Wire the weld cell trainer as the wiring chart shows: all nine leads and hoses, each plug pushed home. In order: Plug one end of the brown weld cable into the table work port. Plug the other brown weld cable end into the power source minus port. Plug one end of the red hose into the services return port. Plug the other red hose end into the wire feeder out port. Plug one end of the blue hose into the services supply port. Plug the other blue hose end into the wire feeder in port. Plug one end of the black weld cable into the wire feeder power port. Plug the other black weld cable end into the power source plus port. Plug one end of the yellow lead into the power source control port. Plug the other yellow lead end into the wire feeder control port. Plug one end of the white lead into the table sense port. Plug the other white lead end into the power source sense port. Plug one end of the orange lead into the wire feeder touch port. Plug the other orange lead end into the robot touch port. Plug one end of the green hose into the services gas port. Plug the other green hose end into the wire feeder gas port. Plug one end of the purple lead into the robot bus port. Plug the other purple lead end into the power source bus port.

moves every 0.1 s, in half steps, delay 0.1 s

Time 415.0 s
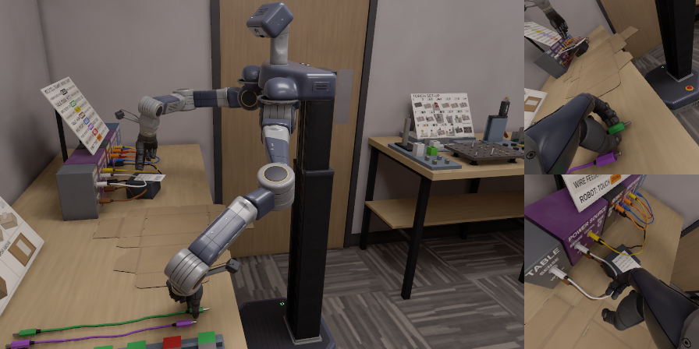C521 R387626592491592462471534589023t514528624i524566625m506566626r490540566l479540559e419574661 L462666446504600508533507406015t515470625i524441626m506440626r490460566l478461560e511593469

Lt500492499i500507499m500501499
Lt501492497i499504498m500503498
Lt502484495i498506497m499506497r500499498l501499498
Lt503477492i497509496m499510496r500500497
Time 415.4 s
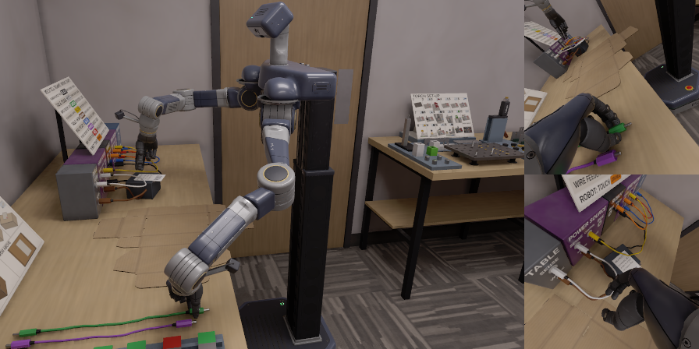C521 R387626592491592462471534589023t514528624i524566625m506566626r490540566l479540559e419574661 L462666446504600508533506406011t515470625i524445626m506442625r490460566l478461560e511593469

Lt503476492i498510496r500500497l501499497
Li498510496r500500497
Lr500500497l500500498
Lr500500497l500500498
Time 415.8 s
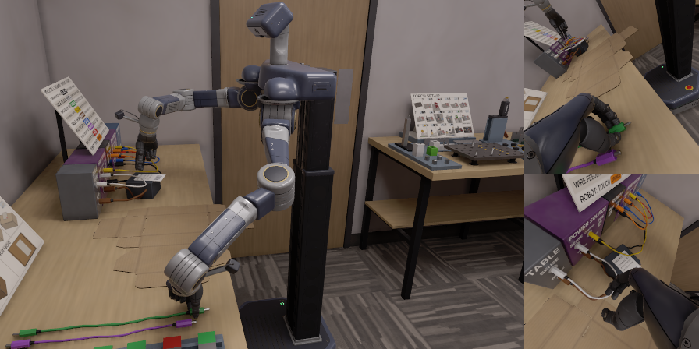C521 R387626592491592462471534589023t514528624i524566625m506566626r490540566l479540559e419574661 L462667446504600508533506406010t515469625i524445626m506443625r490460562l479460556e511593469

Lt502477492r500500497l500500498
hold
Lr500499497l500499498
hold
L500502506
L504492508r500499499l500499498
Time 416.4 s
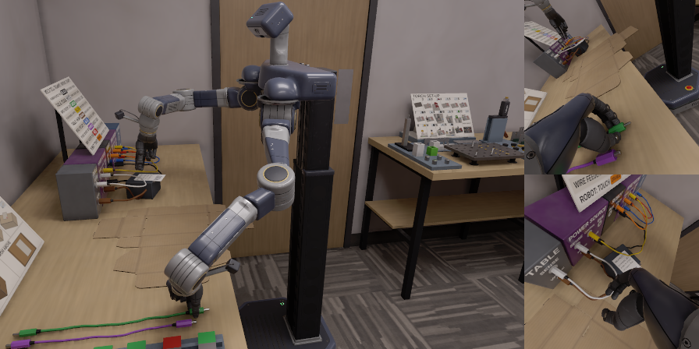C521 R387626592491592462471534589023t514528624i524566625m506566626r490540566l479540559e419574661 L462667446504600508533506406010t515468625i524445626m506443625r490459558l478459553e511593469

L507478511502498501500
L506458519e536484494
L503446533501496498500r499499499e546480496
L499440555501492496500e556482499
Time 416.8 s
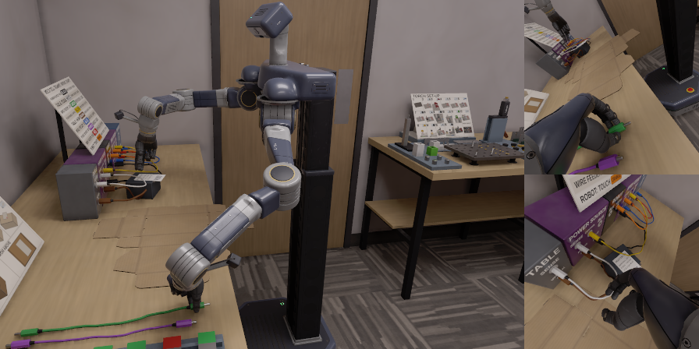C521 R387626591491592462471534589023t514528624i524566625m506566626r490540566l479540559e419574661 L462662448504599509534507406009t514468625i524445626m506443625r490458557l478458551e516592469

L491438578501488496500
L485438594502486494500
L481438606504486495500e544494508
L479438610504486495500e536492507
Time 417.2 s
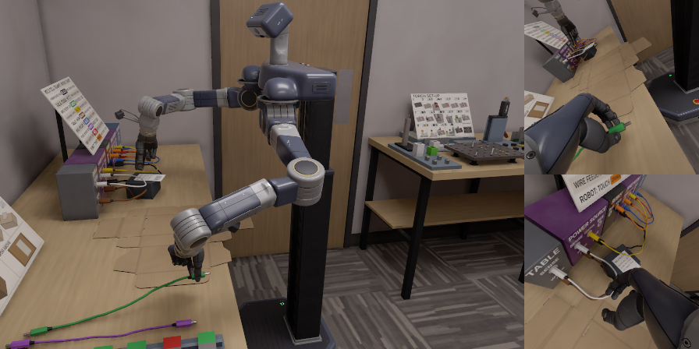C521 R387626592491592462471534589023t514528624i524566625m506566626r490540566l479540559e419574661 L460649463507599510542506409009t514468625i524445626m506443625r489458556l478458551e530589469

L479438610504484495500e526492505
L479438610506484496500e516490502
L479438610506484496500e507486498
L479438610504484495500e498484495
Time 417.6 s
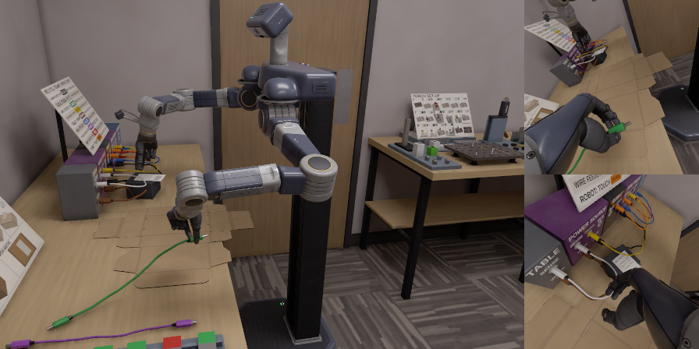C521 R387626592491592462471534589023t514528624i524566625m506566626r490540566l479540559e419574661 L456636487510599513552506415009t514468625i524445626m506443625r489458556l478458551e536586470

L479438610504484495500e486480491
L481438610506484496500e479478488
L481438610506484496500e469472485
L481442604506484496500e457470484
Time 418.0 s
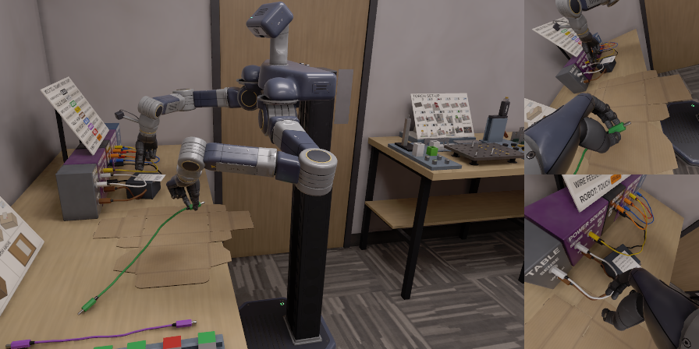C521 R387626592491592462471534589023t514528624i524566625m506566626r490540566l479540559e419574661 L451622511512598517562506422009t514468625i524445626m506443625r489458556l478458551e534582469

L482446596506486496500e450468484
L486456578505488498500e455470488
L490466558504492499500e465476491
L495482532503496499500
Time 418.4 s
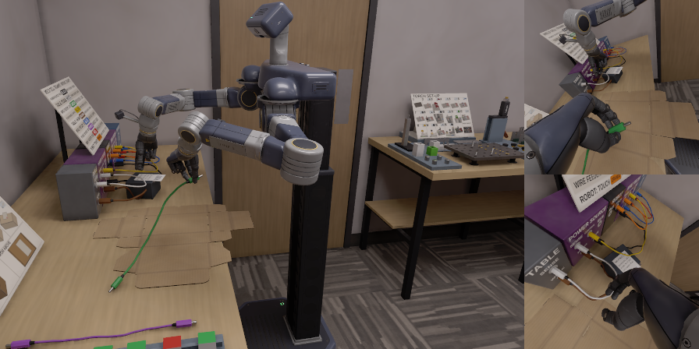C521 R387626592491592462471534589023t514528624i524566625m506566626r490540566l479540559e419574661 L447611532513597522570506429009t514468625i524445626m506443625r489458556l478458551e525574465

L500494511
hold
hold
hold
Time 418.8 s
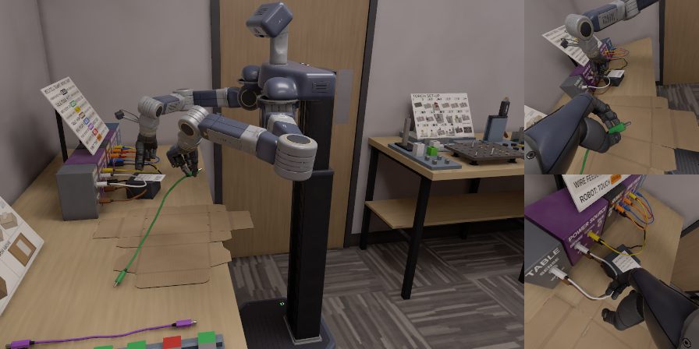C521 R387626592491592462471534589023t514528624i524566625m506566626r490540566l479540559e419574661 L446608536514596523571507430009t514468625i524445626m506443625r489458556l478458551e522572465

hold
hold
B500496494
B500487482
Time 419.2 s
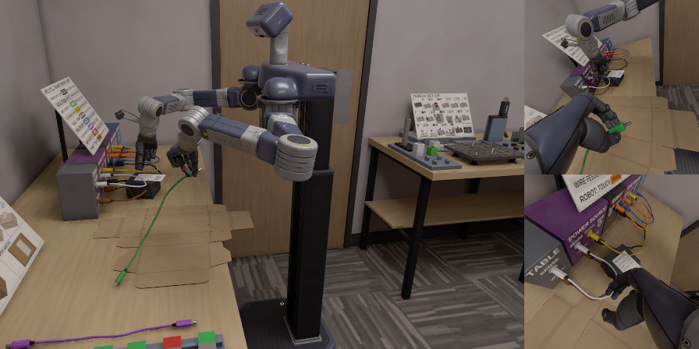C521 R387626592491592462471534589023t514528624i524566625m506566626r490540566l479540559e419574661 L446608536514596523571507430009t514468625i524445626m506443625r489458556l478458551e522572465

B499476468
B498467455
B498459444
B497453436
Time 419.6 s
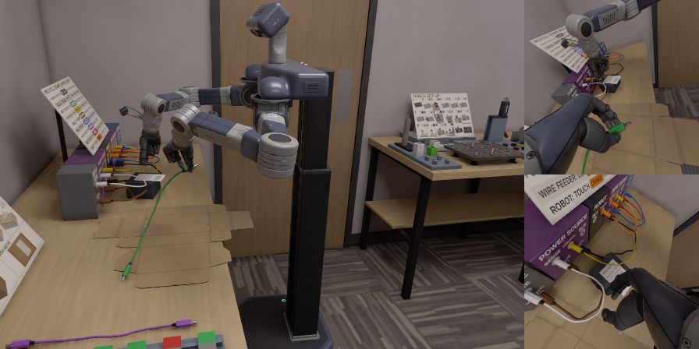C521 R385626612488592463479534592023t514528624i524566625m506566626r490540566l479540559e424574680 L440609551516596523565507424009t514468625i524445626m506443625r489458556l478458551e508572474

B496449430
B496448428
B497450430
B497453435
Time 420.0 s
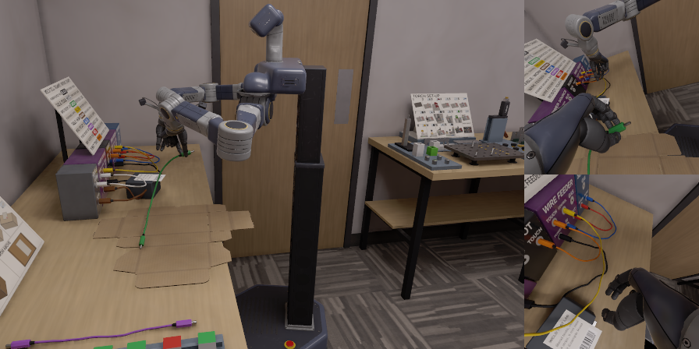C521 R390626663480592466499534594023t514528624i524566625m506566626r490540566l479540559e441574720 L430608592520596518547507412009t514468625i524445626m506443625r489458556l478458551e482572502

B497458442
B498465452
B499475465
B500485479
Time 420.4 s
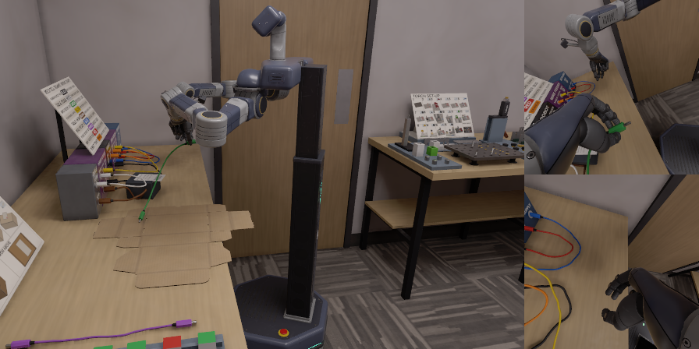C521 R402626705475592470515535592023t514528624i524566625m506566626r490540566l479540559e462574751 L429608628523596514531506405009t514468625i524445626m506443625r489458556l478458551e463572529

B501494491
B507498490
B516496478
B527491463
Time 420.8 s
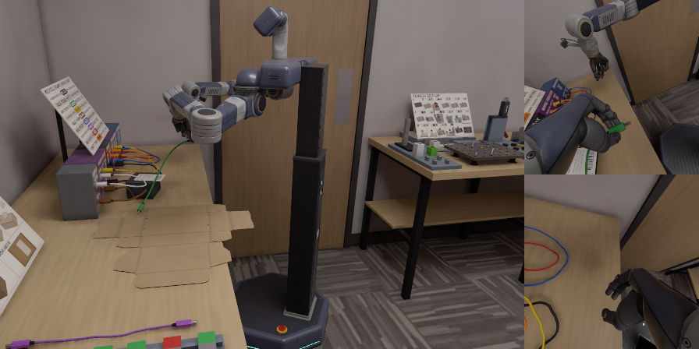C521 R406625713473592471520535592023t514528624i524566625m506566626r490540566l479540559e467574757 L429608635523596513526507404009t514468625i524445626m506443625r489458556l478458551e458572536

B536486451
B542483440
B547480433
B550479429
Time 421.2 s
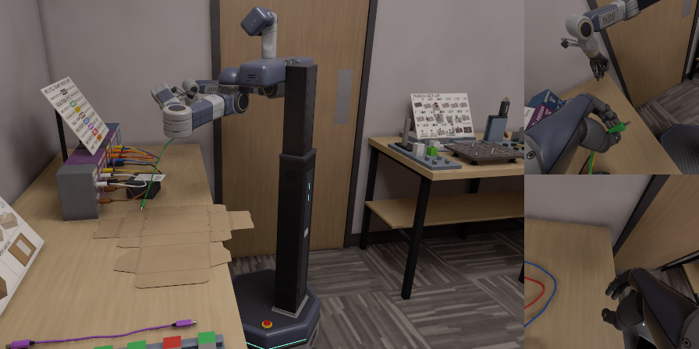C521 R403626740469592476533534588023t514528624i524566625m506566626r490540566l479540559e472574775 L415608659525596510512507401009t514468625i524444626m506443625r489458556l478458551e430572557

B550480429
Lt502477492i497512496r500499500 B548481430
B545482435
B540484443
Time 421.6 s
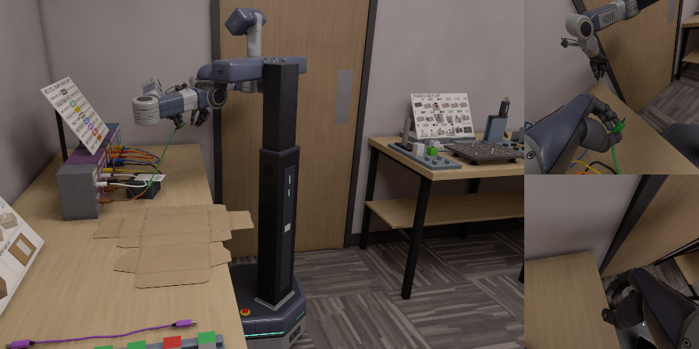C521 R408626780465592483551534579023t514528624i524566625m506566626r490540566l479540559e483574799 L402609698527596504491506401007t516468625i524442626m506449623r489458556l478458551e395572595

Lm500503499 B532487454
Lt499508503i501499501m501495503r500501502l501501502 B523491467
Lt499504503i501501501m501500503r500503510l501503509 B513496481
Lt499502502 B505499494
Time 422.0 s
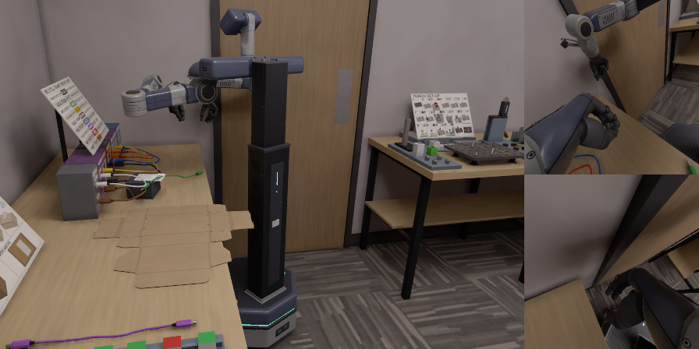C521 R417626806463592487562535570023t514528624i524566625m506566626r490540566l479540559e493574813 L399609727527596500476506403000t516457622i523448625m506449623r490457557l478458551e377572624

Lt500497501
Lt501496499i499503499m500502499l500500501 B500500500
Lt501488496i498506498m499506497r500499498l500499498
Lt502484494i498508497m499508496r500500497l501500497
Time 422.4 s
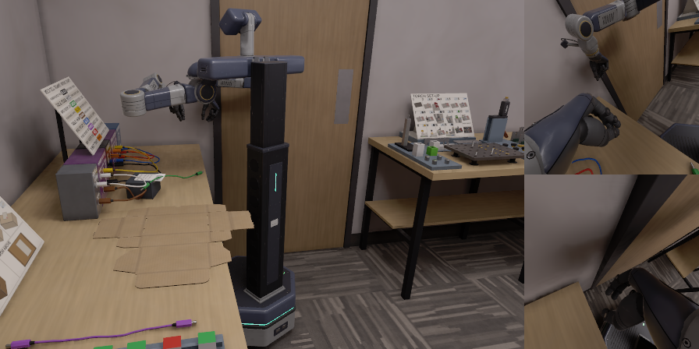C521 R418625806462592489563534570023t514528624i524566625m506566626r490540566l479540559e494574814 L399608727527596500475507403000t515459625i524449626m507449626r490460566l479461560e376572626

Lt502481492i497509496m499509495r500500497l501499497
Lt502484493i498508496m499507496r500500497l501499497
L505498496t502485494i498507497r500500497
Lt502483492i498508496m498508495r500500497l500500498
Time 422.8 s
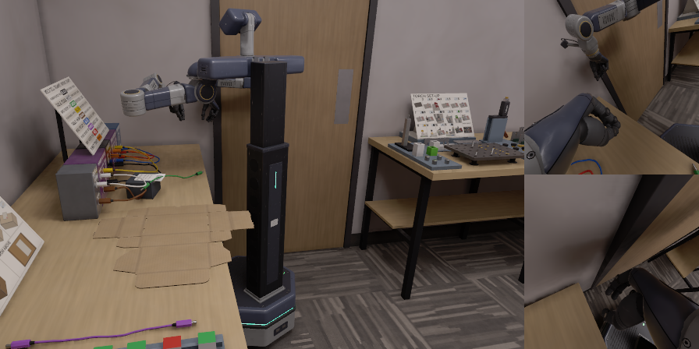C521 R418626808462592488563535570023t514528624i524566625m506566626r490540566l479540559e494574814 L399608728527596500475507403000t515456624i524451625m507450625r490460562l479460556e375572627

Lm499508496r500499497l500500498
Lt502485492m500507496l500500498
Lt502486493r500499497l500499498
Li497507497l500499498
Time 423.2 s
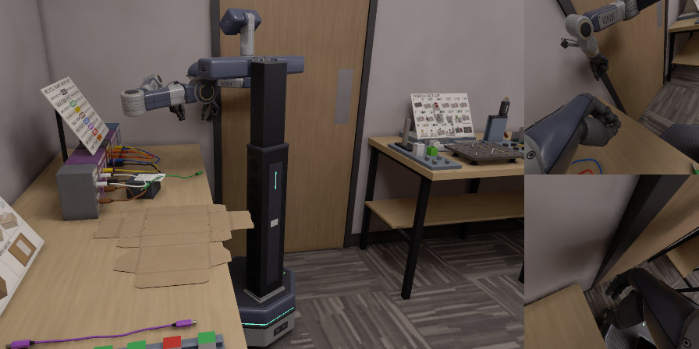C521 R418626807462592488563534570023t514528624i524566625m506566626r490540566l479540559e494574814 L399608728527596500475507403000t515454622i525450625m505451624r490459559l479460553e375572627

Lt502487494m499506497r500499498
Lt501487493i498507497l500499499
Lm500505497r500499499
Lr500499499
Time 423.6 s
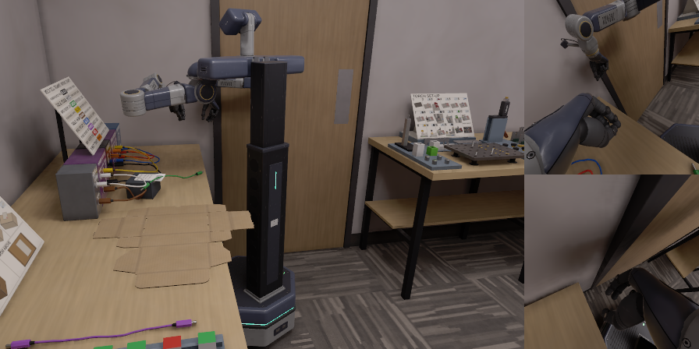C521 R418626807462592488563534570023t514528624i524566625m506566626r490540566l479540559e494574814 L399608728527596500475507403000t515453621i525450625m503453623r490458556l478458551e375572627

Lt501490495i498506498
L503504519500496500500t500499499i499502499m501500500r500499498l500499498
L502510546498492501500t499505502i500499501m501497502r500499499l500500499
L501518575498488501500t499505501r500500502l501501501
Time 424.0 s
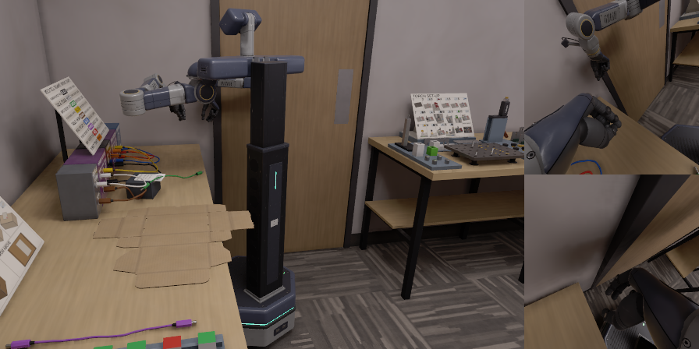C521 R418626807462592488563534570023t514528624i524566625m506566626r490540566l479540559e494574814 L399609731527596500477507403000t515454621i526450625m504452624r490457555l478457550e375572628

L501526601498484501500r500501504l501502503e449476592
L501530617498480504500l501501504e452472614
L501530622498478504500r500501503e461478624
L501530619500476503500i499501499l500500502e472482623
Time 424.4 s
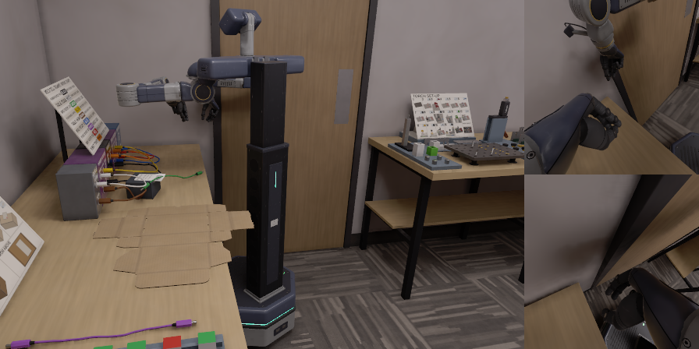C521 R418626807462592488563534570023t514528624i524566625m506566626r490540566l479540559e494574814 L399615754526597501489504401000t515457621i526449626m505450625r490458559l478459553e364568648

L497528612500474503500e486486617
L490524587497464503500
L481522558493450504500t499500501
L470518523491434505500
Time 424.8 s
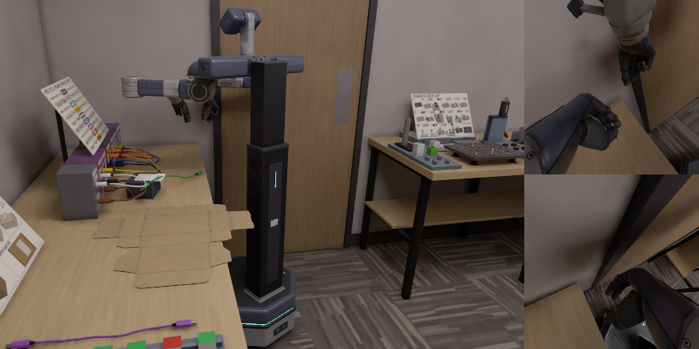C521 R418626808462592488563534570023t514528624i524566625m506566626r490540566l479540559e494573814 L397622775524597503513500401000t515457622i525449625m505450625r490458560l478459555e361563672

L460512492490422503500i499501500m500501500
L454510476490416501500e505480522
L451510473489414499500t499500500e506484529
L450510472489414496500i499502499m501501499e506494532
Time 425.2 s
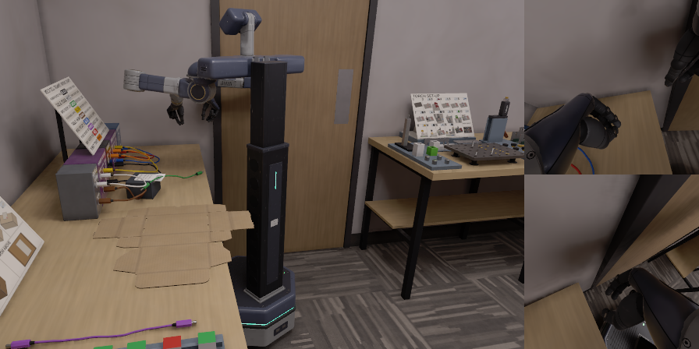C521 R418626807462592488563534570023t514528624i524566625m506566626r490540566l479540559e494574814 L388625774520598508565492424000t515457622i525449626m505450626r490458560l478459555e361557679

L450510472489414493500e506498532
L450512469488414492500e506500532
L452512467489416491500e505506527
L452510467493416488500e504512523
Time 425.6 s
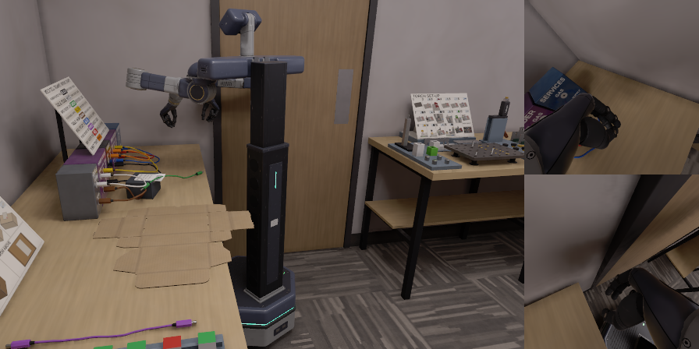C521 R418626807462592488563534570023t514528624i524566625m506566626r490540566l479540559e494574814 L376628769519597513597483480000t515457622i524449625m506450625r490458560l478459555e362556685

L453510469494414487500e501520517
L453512469497416487500e502520514
L453512469498416486500i499502499e501518507
L453510469501416486500
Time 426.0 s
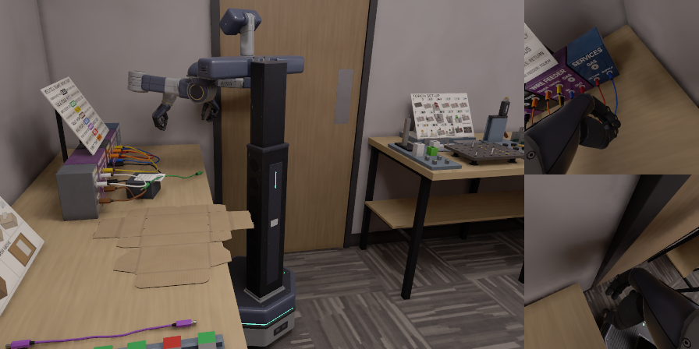C521 R418626807462592488563534570023t514528624i524566625m506566626r490540566l479540559e494574814 L366630763518596522587474542000t515457622i524449625m506450625r490458560l478459555e363560688

L455510468503418487500
L455512468505418488500e496526493
L456514469508418491500e497524484
L458518472509424492500i500503500e497526484
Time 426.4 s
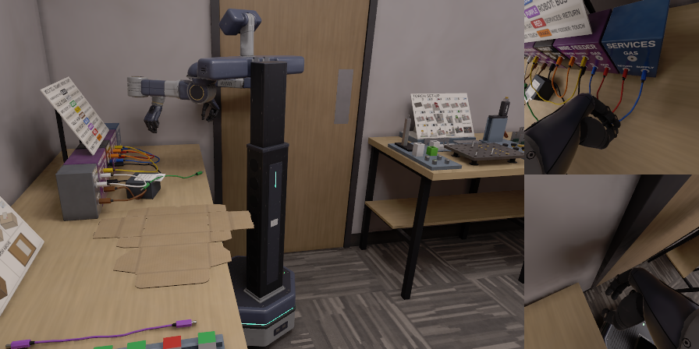C521 R418625807462592488563535570023t514528624i524566625m506566626r490540566l479540559e494574814 L355633757510593535542465584000t515457622i524449625m506450625r490458560l478459555e362565686

L464522478508432494500e499530490
L472522485507448496500i499503499e500526494
L481520490506466498500e502528496
L491514495504480499500e504546499
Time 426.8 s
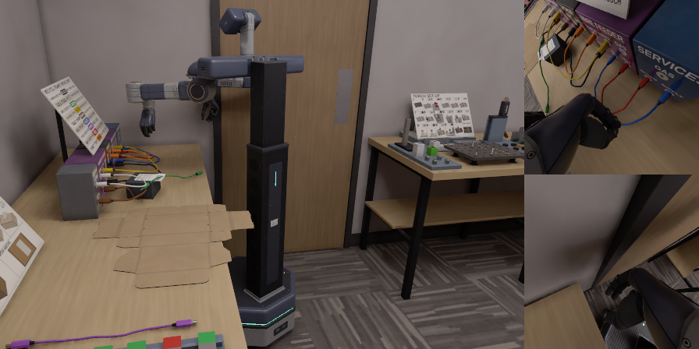C521 R418625807462592488563535570023t514528624i524566625m506566626r490540566l479540559e494573814 L346638753496591541499459591000t515457622i524450625m506450625r490458560l478459555e362570683

L495506497501490502500m499500500e507554502
L499502498500496500500e508542504
L502500499500498500500
hold
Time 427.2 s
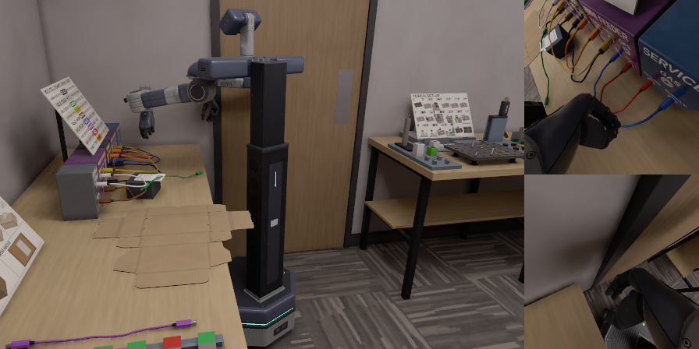C521 R418625807462592488563534570023t514528624i524566625m506566626r490540566l479540559e494574814 L345639752494591542492458590000t514457622i524450625m505450625r490458560l478459555e363580682

hold
Lm501501499
hold
hold
R528500502503484497500 L516496497497518500500t499500500r500500501
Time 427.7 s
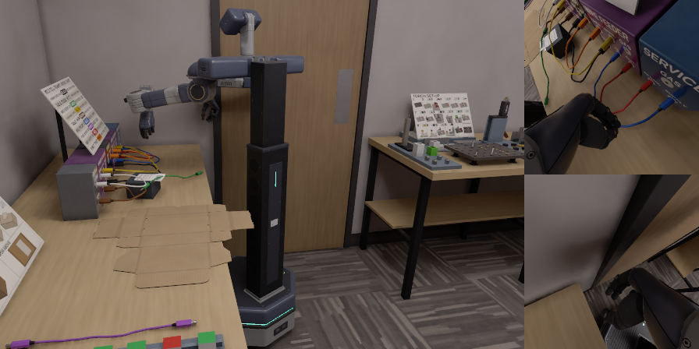C521 R418626807462592488563534570023t514528624i524566625m506566626r490540566l479540559e494574814 L345639752493591542492458590000t514457622i524450625m506450625r490458560l478459555e363581682

R557500509507466496500t501499500i500501500m500501499 L532492494493536501500t499505500i500497500m500495500r500500502l500500501
R588500515512450495500 L546488493490554503500t499512501i502488501m500488501r500501504l500500502
R606500518515438493500t500499500e626480509 L556488492487568506500t499516501i500489500m500485501r500501505l501502504e496478501
R618500519516430494500t500499500e652472495 L563488491485576507500i500488500r500501503
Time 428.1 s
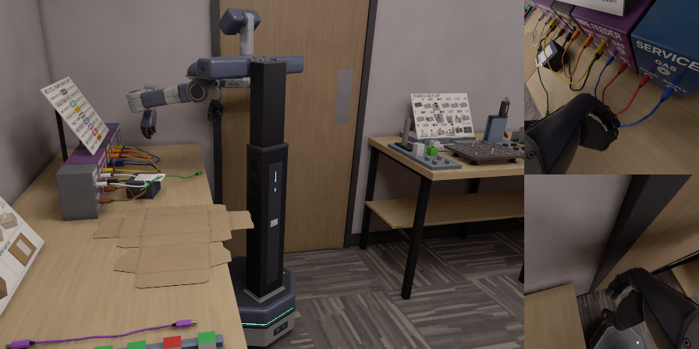C521 R429626809468594485546529584025t515527624i524567625m506567625r490540566l479540559e507573817 L351638751502592538515462591002t514462623i524446625m506444625r490459562l478459556e363579681

R623502519517426496500t500499500i500501500m500501500e677474471 L566486491484578509500t500505501m500495500r500500502l501501503
R621502516519428497500e684472445 L565488490485578510500t501501501l500500501
R617502514518430500500t500499500e681466413 L562488490489576512500
R610502512515434503500e666472387 L560488491492572512500
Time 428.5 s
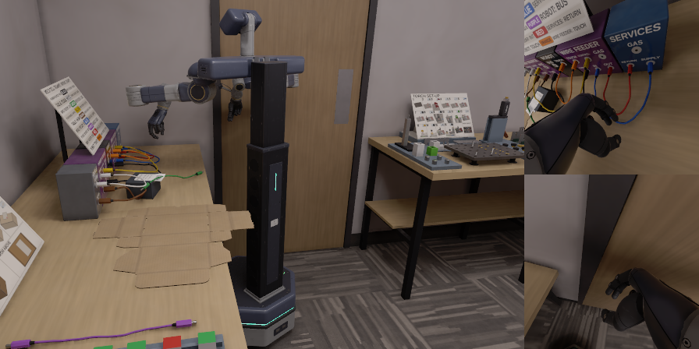C521 R455627814480597484495515599027t515526624i524568625m506568625r490540566l479540559e544567810 L365636749514597522567475570024t514473624i524435625m506434626r490459566l479461559e362574682

R604500512514438504500e642468370 L560490491493572514500t501499500
R590500511512446505500t500499500i500501500m500501500e606462377 L562490490496574514500
R574500511511454507500e567458399 L563488488497578515500
R552500509508470506500e536466434 L566490489500580516500
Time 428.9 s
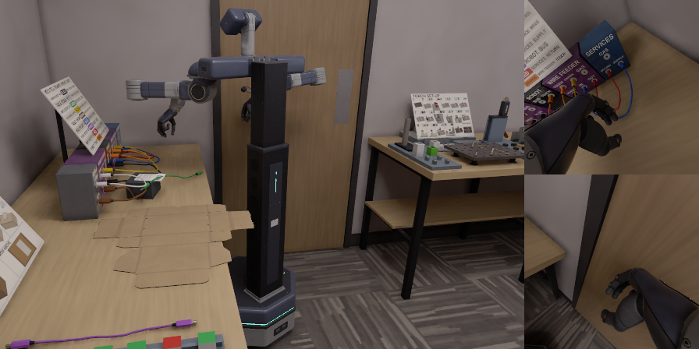C521 R478627816484598486450505587028t515525624i524568625m506568625r490540566l479540559e575559784 L379634747512599509596486523023t515472624i524434625m506434626r490459566l479461559e361567682

R522498505e515486472 L568490487503580516500
R504498502500496500500 L567488486506578516500
R499498498500498500500 L565488487507576515500
L557492486508566509500e501478473
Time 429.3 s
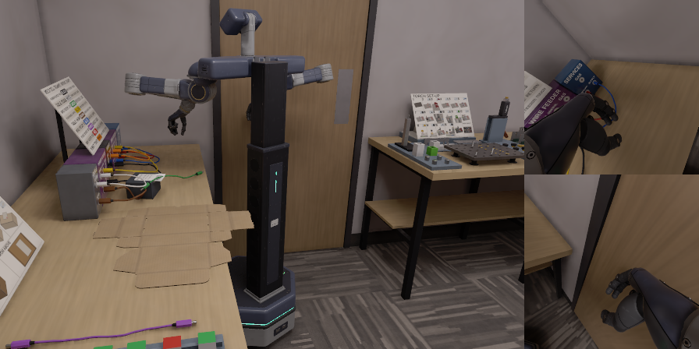C521 R485627818483598487439500579029t515525624i524569625m506569625r490540566l479540559e580555776 L393631744503600506593499463023t515472624i524434625m506434626r490459566l479461559e361561680

L544494487508552506500e501480470
L529494491505534503500e502484480
L512496495501514502500e499494490
L502500499e497498497
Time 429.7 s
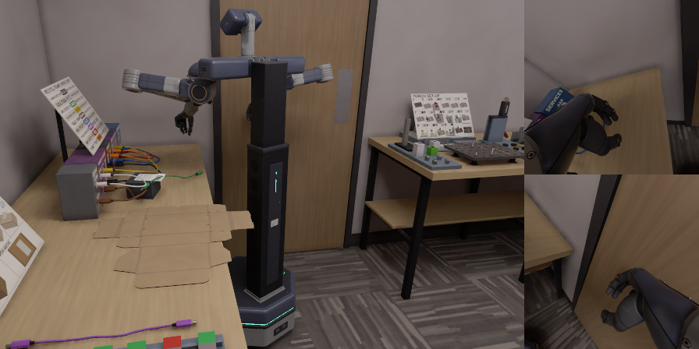C521 R485627818483598487439500579029t515525624i524569625m506569625r490540566l479540559e580555775 L403630743500600510570507429023t515472624i524434625m506434626r490459566l479461559e361557675

Le499504498
hold
hold
hold
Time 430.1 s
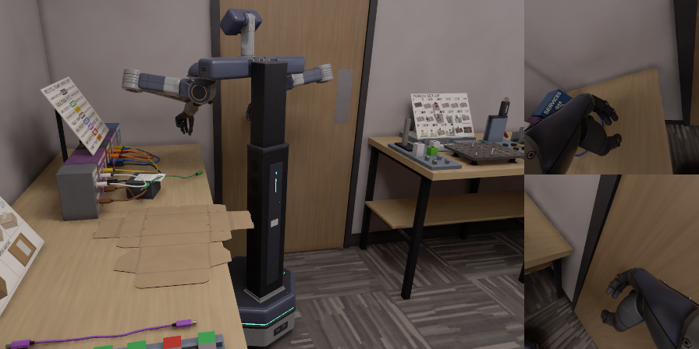C521 R485627818483598487439500579029t515525624i524569625m506569625r490540566l479540559e580555775 L403630743500600510570507429023t515472624i524434625m506434626r490459566l479461559e361557675

hold
R500498497 L499500496
hold
hold
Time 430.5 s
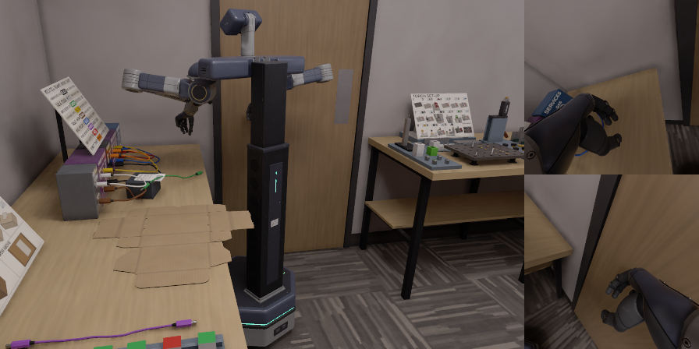C521 R485627818483598487439500579029t515525624i524569625m506569625r490540566l479540559e580555775 L403630742500600510570507429023t515472624i524434625m506434626r490459566l479461559e361557675

hold
B496501503
B486502512
B472503525
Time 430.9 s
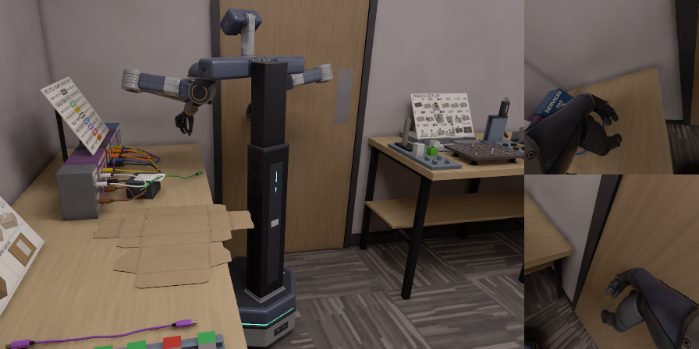C521 R484627817484598486438500579029t515525624i524569625m506569625r490540566l479540559e580555775 L403630741500600509570507429023t515472624i524434625m506434626r490459566l479461559e361557674

L504496489 B458505536
B448506544
R505494489 B444506548
B444506548
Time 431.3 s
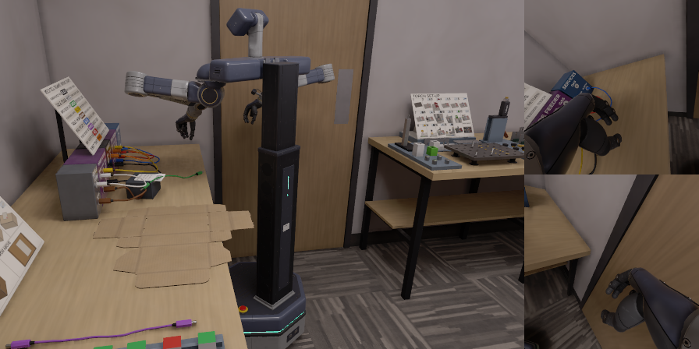C521 R482627799485598485429500571029t515525624i524569625m506569625r490540566l479540559e582555769 L410630715499600510578507438023t515472624i524434625m506434626r490459566l479461559e374557647

B449505544
B458504537
B470503526
B484502513
